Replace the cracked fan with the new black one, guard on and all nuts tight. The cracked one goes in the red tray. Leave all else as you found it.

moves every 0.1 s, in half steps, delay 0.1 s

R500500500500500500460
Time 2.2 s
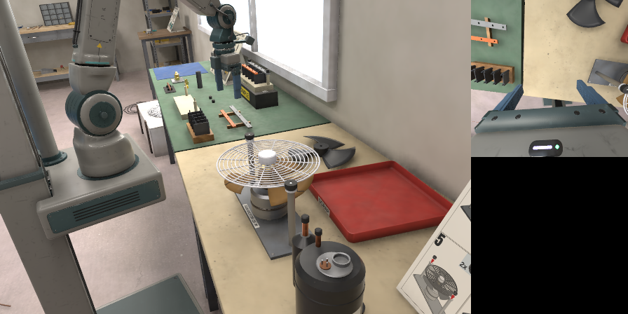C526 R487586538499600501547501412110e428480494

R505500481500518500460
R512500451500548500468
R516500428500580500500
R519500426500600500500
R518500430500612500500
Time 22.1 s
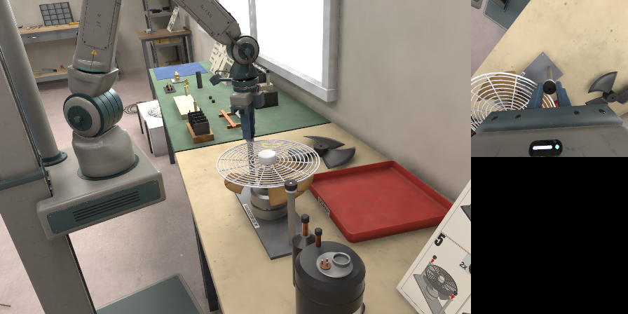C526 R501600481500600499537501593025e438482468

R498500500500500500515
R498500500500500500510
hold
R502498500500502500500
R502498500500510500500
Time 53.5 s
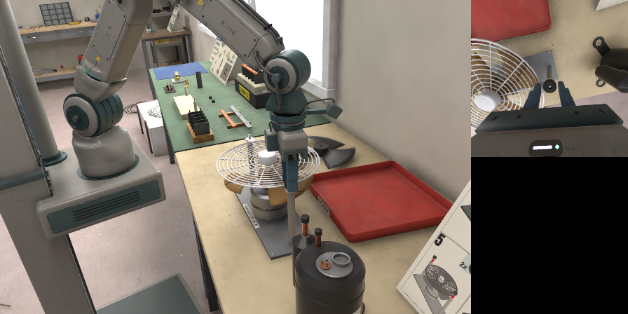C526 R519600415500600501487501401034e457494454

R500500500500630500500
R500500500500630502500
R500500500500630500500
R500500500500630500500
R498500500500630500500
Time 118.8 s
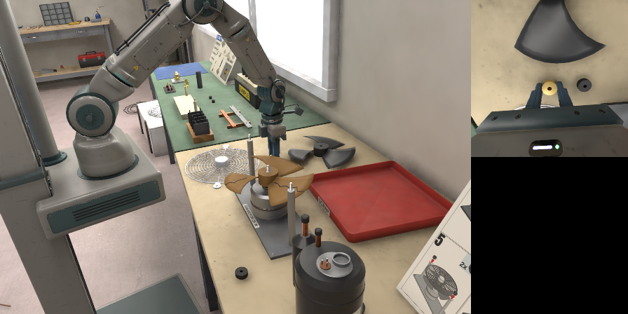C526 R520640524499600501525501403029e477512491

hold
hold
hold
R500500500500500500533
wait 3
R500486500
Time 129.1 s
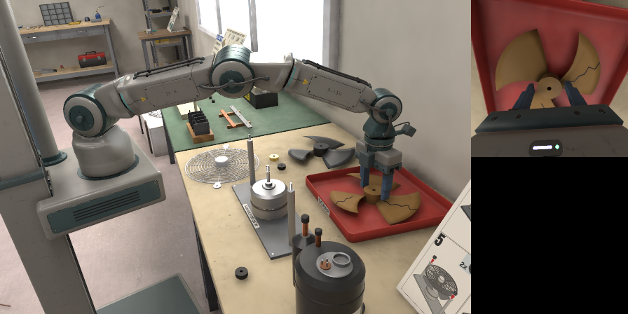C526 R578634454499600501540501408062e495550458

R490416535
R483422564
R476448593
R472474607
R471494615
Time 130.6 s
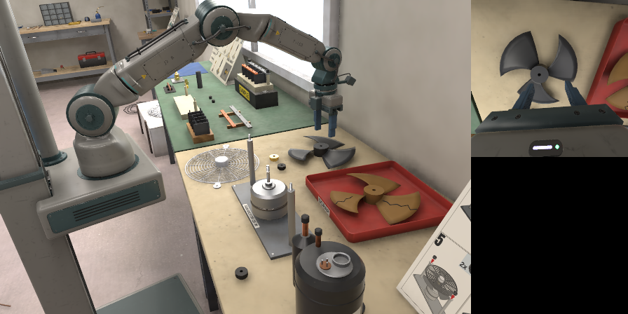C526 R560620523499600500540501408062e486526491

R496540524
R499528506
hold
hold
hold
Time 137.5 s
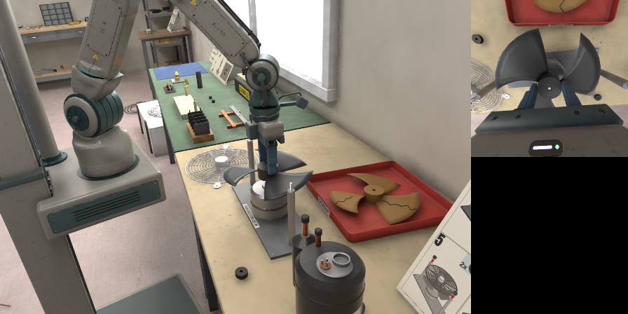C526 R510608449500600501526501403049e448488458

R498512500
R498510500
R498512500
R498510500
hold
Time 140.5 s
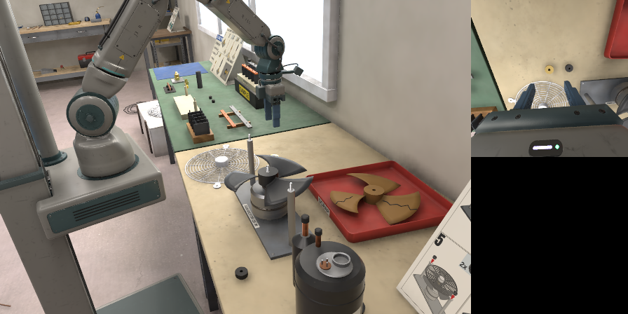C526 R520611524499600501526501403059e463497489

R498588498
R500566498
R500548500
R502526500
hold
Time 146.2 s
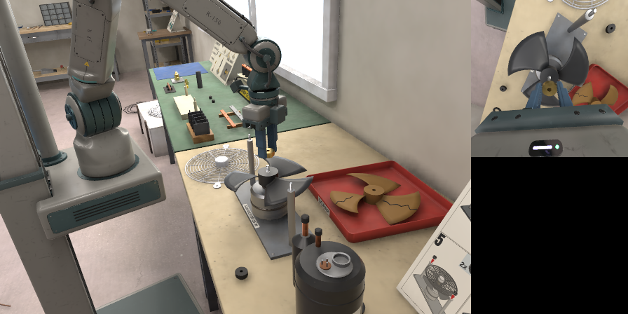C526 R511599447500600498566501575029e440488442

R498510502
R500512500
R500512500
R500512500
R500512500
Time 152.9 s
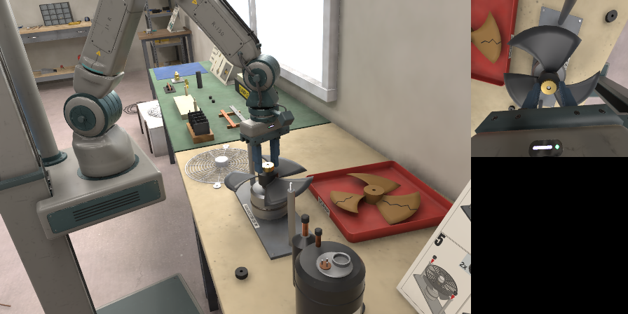C526 R510608450501600501431501428039e450488466

R500500500500370500500
R500500498500370500500
R500498500500372500500
R500498500500372500500
R500498500500370500500
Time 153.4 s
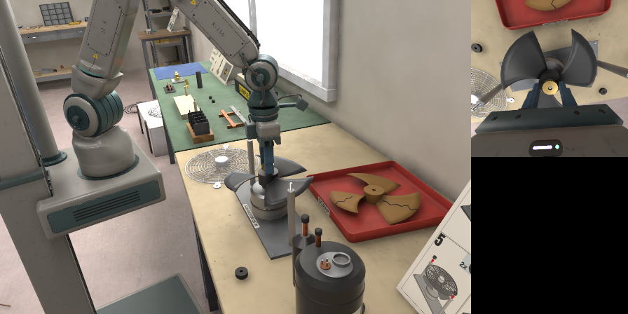C526 R509608449500600501524501403039e448488459

R500500500500370500500
R500500500500370500500
R500500500500370500500
R500498500500370500500
R500498500500372500500e491508458
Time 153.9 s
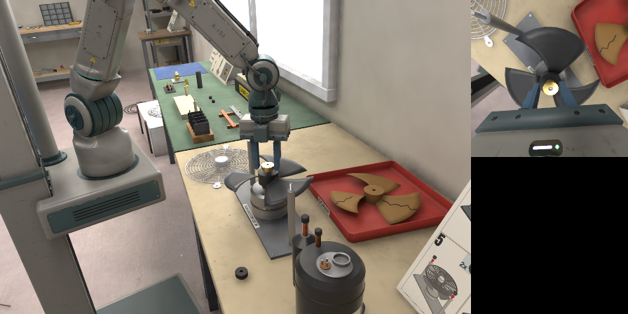C526 R509608448499600500598501480039e447489451

R500500500500372500500
R500500500500370500500
R500500500500388500500
R500498500500434500500
hold
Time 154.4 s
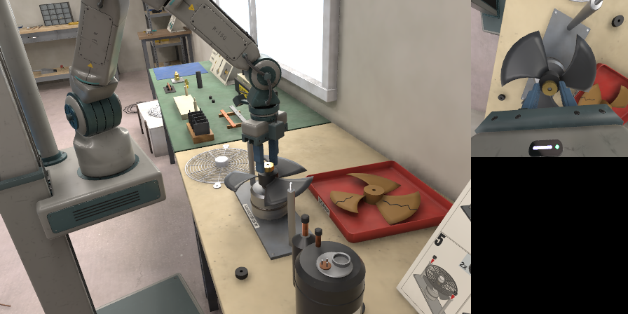C526 R510607447499600499565501576039e444491440

hold
hold
R500500500500502500479
hold
hold
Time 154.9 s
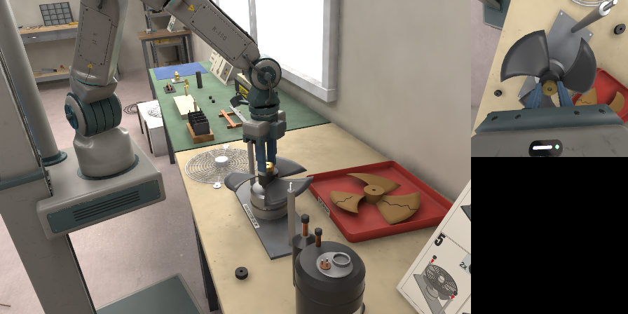C526 R510607447499600499565501576029e444491440

hold
R500500500500518500500
R498500500500564500500
R498500500500606500500
R498500500500626500500
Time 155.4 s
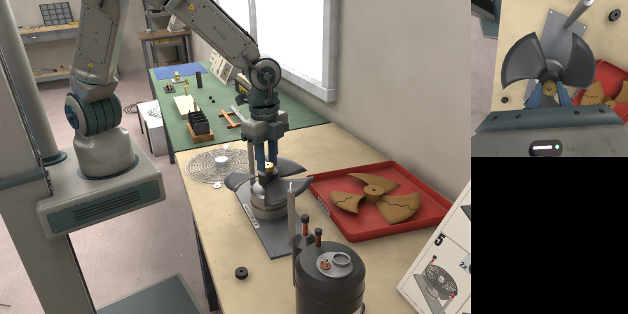C526 R510607448499600499583501556029e445491442

R498500500500630500500
R496500499500632500500
R496500499500632500500
R494500499500632500500
R494500499500630502500e505496529
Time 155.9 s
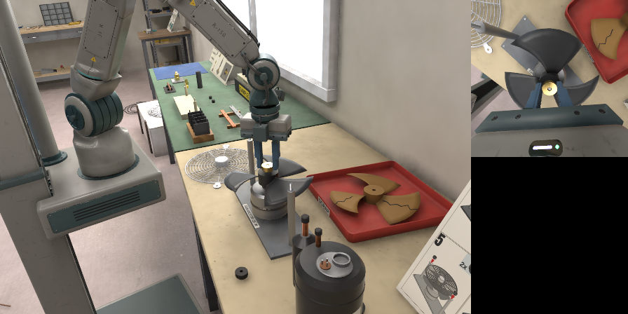C526 R510607448499600501587501451029e447488452

R494500499500630502500
R492500499500632502500
R492500501500632502500
R492500501500632502500
R491500503502630502500
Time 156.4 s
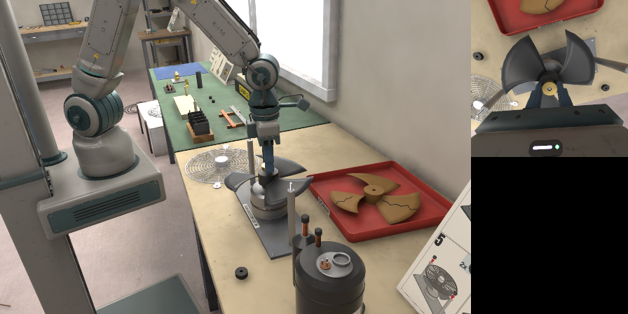C526 R511608449501600501493501400029e448488460

R491500503502630502500
R491500503502630502500
R493500505502632502500
R493500505502632500500
R493500505502630500500e506502525
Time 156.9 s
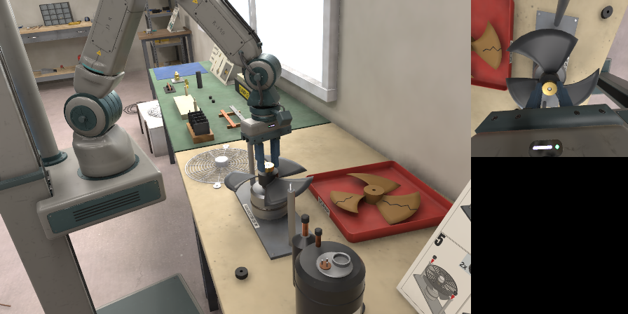C526 R511608449501600500407501463029e451488468

R495500505502630500500
R495500505502630500500
R497500506502630500500
R497500506502630500500
R497500506502632500500
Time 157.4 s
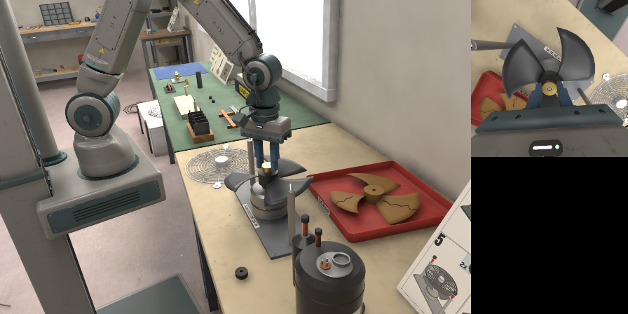C526 R511608448501600499434501575029e453489477

R499500504500612500500
R499500504500566500500
hold
R499500504500504500500
hold
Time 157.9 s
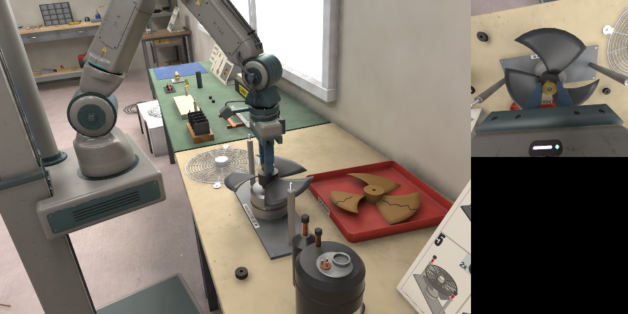C526 R511608447501600499480501598029e454490482

hold
R499500504500500500514
R499500504500500500510
R500500500500496500500
R500500498500460500500
R500500500502412500500
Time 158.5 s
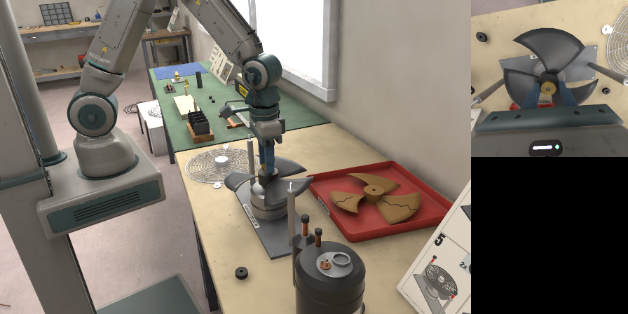C526 R511608448501600499477501597039e454490481

R500500500502380500500
R500500500500370500500e487492457
R500500500500370500500
R500500500500370500500
R500500500500370500500
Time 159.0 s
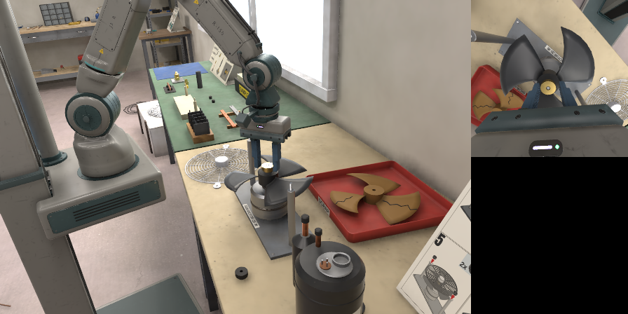C526 R511608449501600500405501531039e452488472

R500500500500370500500
R498500500502372500500
R500500500502372500500
R500500500500370500500
R500500500500370500500
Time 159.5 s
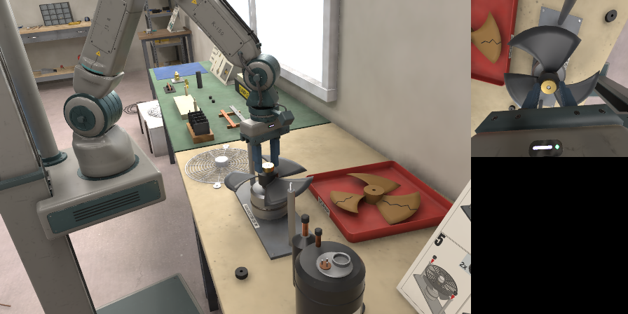C526 R510608449500600501423501436039e450488466

R500500500500370500500
R500500500500370500500
R500500500500370500500
R500500500500372500500e492502462
R500500500500372500500
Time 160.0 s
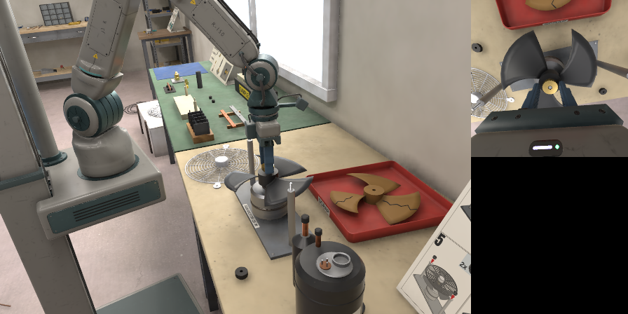C526 R509608449499600501535501406039e448488457

R500500500500370500500
R500500500500370500500
R500500500500370500500
R500500500500370500500
R498500500500370500500
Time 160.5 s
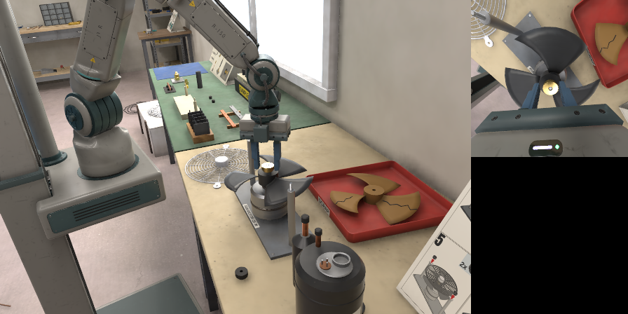C526 R509608448499600500598501480039e446489450

R500500500500372500500
R500500500500374500500e490514454
R500500500500410500500
R500500498500458500500
R500500500
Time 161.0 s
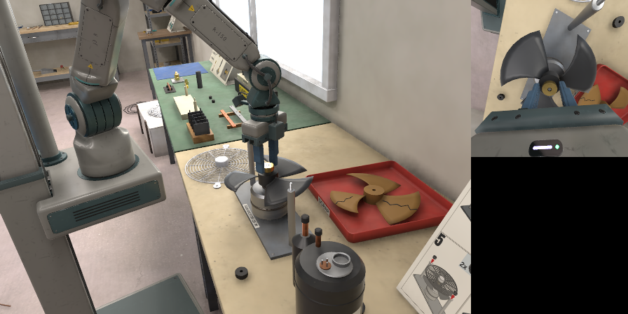C526 R510608447499600499567501574039e444492440

hold
hold
R500500500500502500479
hold
R498500500500500500500
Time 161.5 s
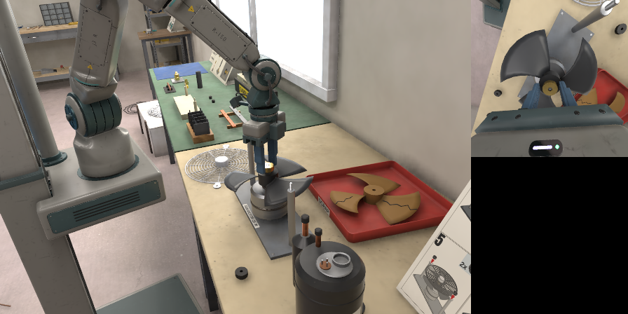C526 R510608447500600499565501576029e444492440

hold
R498500500500518500500
R498500500500564500500
R498500500500606500500
R498500500500628500500
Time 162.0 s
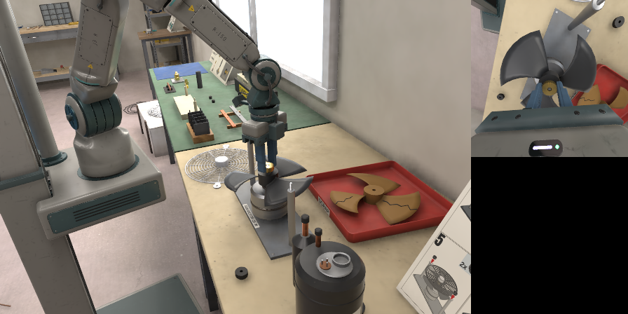C526 R510608448499600499582501557028e445491443

R498500498500632500500
R498500498500632500500
R496500497500632500500
R496500497500632500500
R496500499500632500500
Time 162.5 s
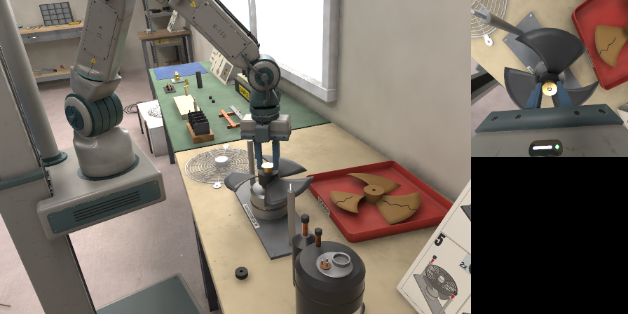C526 R510608448499600500592501461028e447489451

R494500499500632502500
R494500499500632502500
R494500499500632502500
R492500501500630502500
R492500501500630502500e506498525
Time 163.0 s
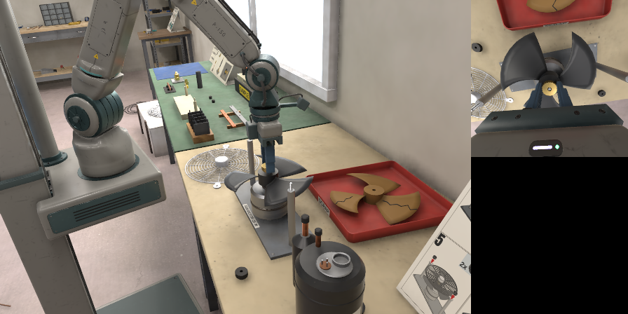C526 R511608449500600501493501400028e449488462

R492500501502632502500
R493500503502632502500
R493500503502632502500
R493500503502632500500
R493500503502632500500
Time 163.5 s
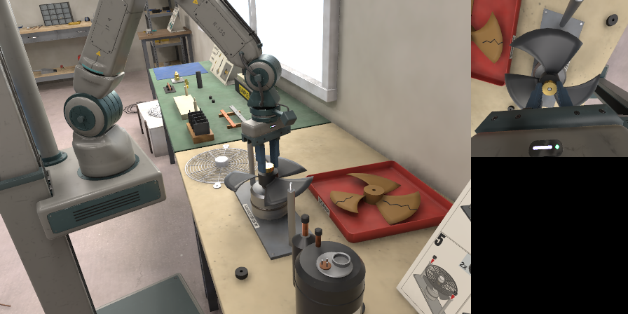C526 R511608449501600501412501452028e451488467

R495500503502630500500
R495500503500630500500
R497500506500632500500
R497500504500632500500
R497500504500630500500e509506532
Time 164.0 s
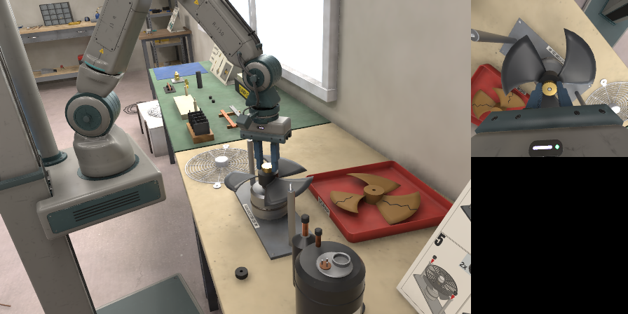C526 R512608448501600500419501558028e453489475

R499500504500612500500
R499498504500568500500
hold
hold
hold
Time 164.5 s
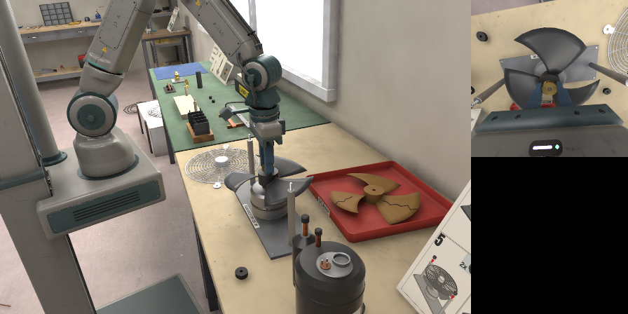C526 R511608447501600499480501598028e454490481

R500498502502500500515
R500498502502500500510
R500498502500500500500
R500500500
R500500500500480500500
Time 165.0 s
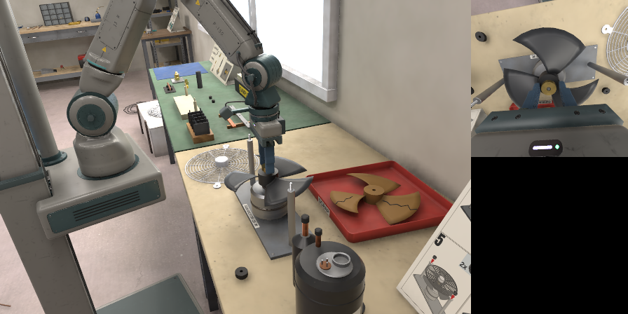C526 R511608448501600499480501598038e454490481

R500502500500436500500
R500500500500394500500
R500500500500374500500
R500498498500370500500
R500500498500370500500
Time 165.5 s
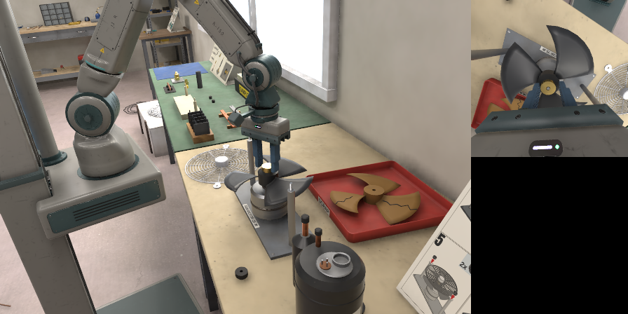C526 R511608449501600500420501560038e453489476

R500500500500370500500
R500500500500370500500
R500500500500370500500
R500500500500370500500
R498500500500372500500
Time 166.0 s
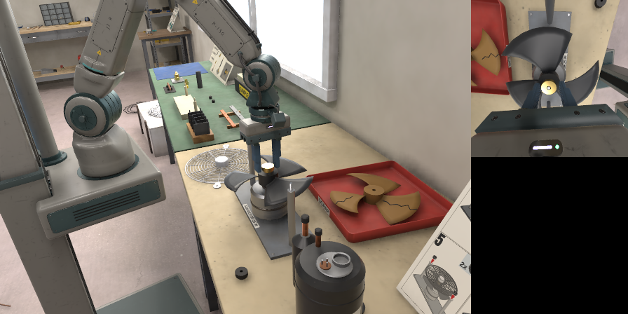C526 R511608449501600501417501444038e451488467

R498500500500372500500e490500462
R500500500500370502500
R500500500500370502500
R500500500500370500500
R500500500500370500500
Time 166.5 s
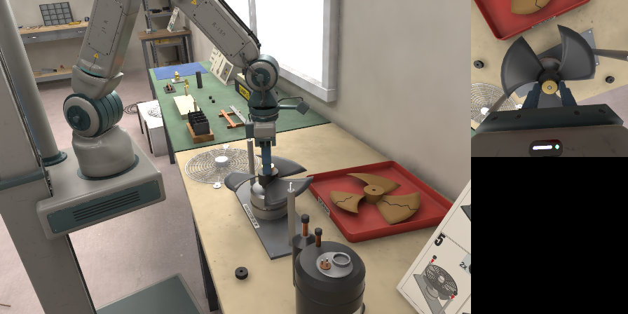C526 R510608449499600501502501400038e449488460

R500500498500370500500
R500500500500370500500
R500500500500372500500
R500498500500372500500
R500500500500370500500
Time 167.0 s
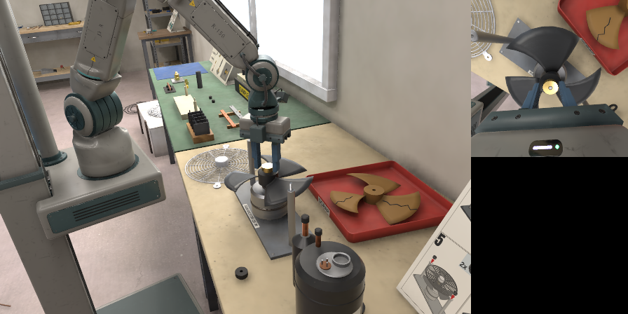C526 R509608448499600500595501469038e447489451

R500500500500370500500e491510456
R500500500500370500500
R500500500500370500500
R500500500500390500500
R500500500500436500500
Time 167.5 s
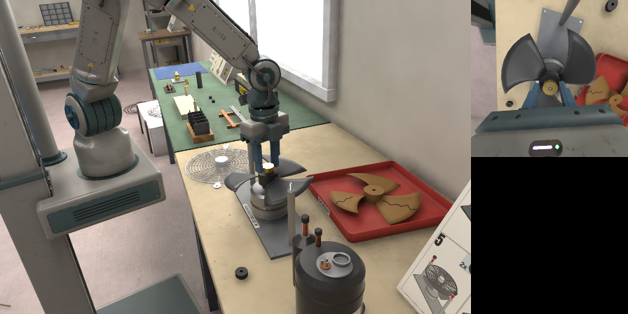C526 R510608447500600499577501564038e445491442

hold
hold
R500500500500500500480
hold
hold
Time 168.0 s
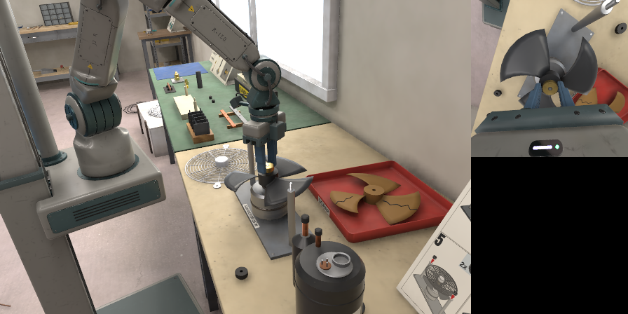C526 R510608447500600499564501577028e444492440

R498500500
R498500500500504500500
R498500500500542500500
R498500500500588500500
R498500500500620500500
R496500499500630500500
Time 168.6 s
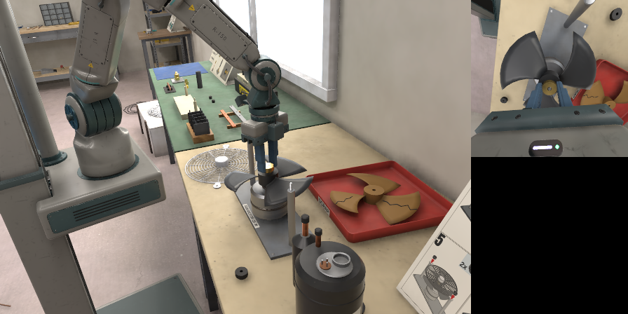C526 R510608447500600499583501556028e445491443

R496500499500632500500
R496500499500632500500
R496500499500632500500
R494500499500632500500
R494500499500632500500
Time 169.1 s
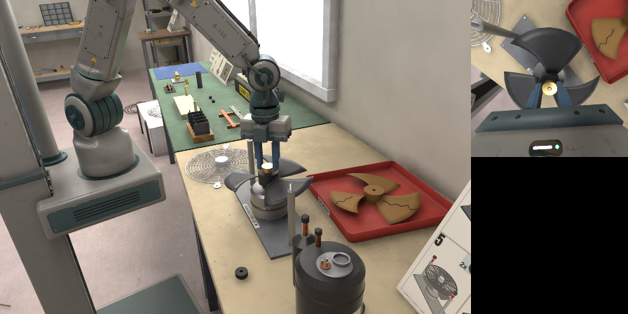C526 R510608448499600500587501451028e447489452

R494500499500632500500
R494500499500632502500e506498525
R494500499500632502500
R494500501502632502500
R494500501502632500500
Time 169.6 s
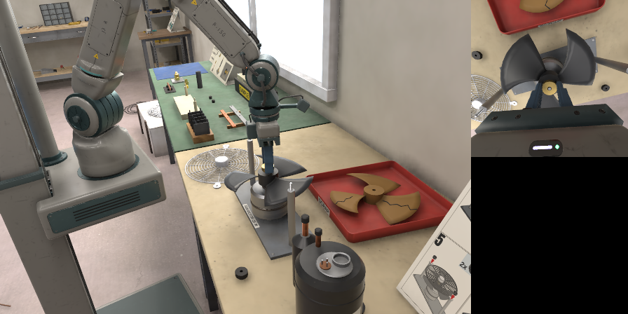C526 R510608449500600501494501400028e449488460

R494500501502632500500
R494500501502632502500
R496500501502632502500
R496500501502632502500
R496500501500632502500
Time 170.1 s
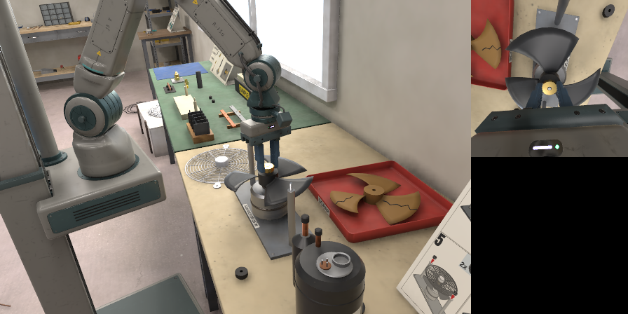C526 R511608449501600501407502462028e451488468

R496500501500632502500
R496500501500632500500
R496500501500632500500
R496500501500632500500e509506532
R496500501500628500500
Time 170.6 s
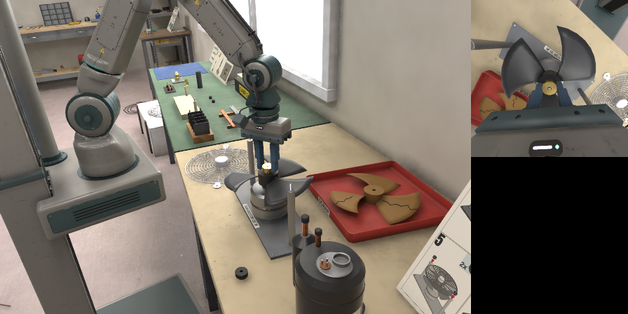C526 R512608448502600500426501567028e453489477

R498500502500590500500
R498500502500544500500
hold
hold
R498500502500500502515
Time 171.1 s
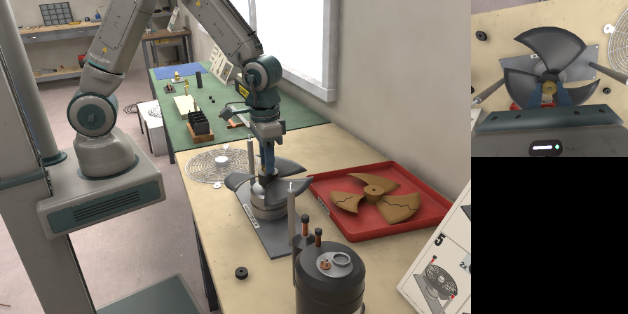C526 R511608447501600499480501598028e455490481

R498500502500500502510
R498500500500496500500
R500500498500460500500
R500500498500412500500
R500500500500380500500
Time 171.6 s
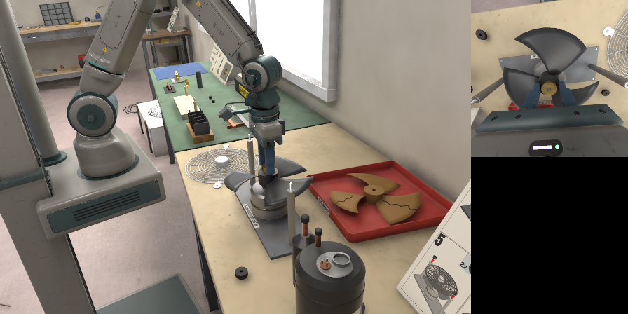C526 R511608448501600499471501596038e455490481

R500500500500372500500
R500498500500370500500
R500498500502370500500
R500500500502370500500
R500500500500370500500
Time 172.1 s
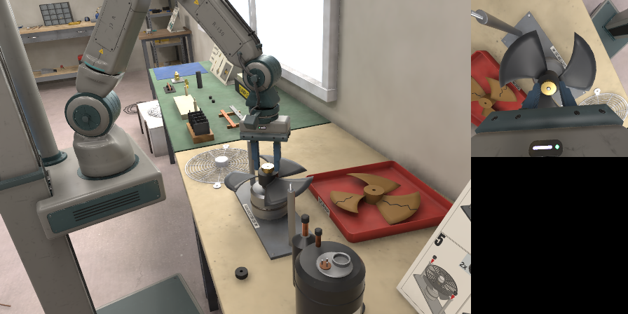C526 R511608449501600500400501508038e452488471

R500500500500370500500
R500500500500372500500e490498462
R500500500500372500500
R500500500500370500500
R500500500500370500500
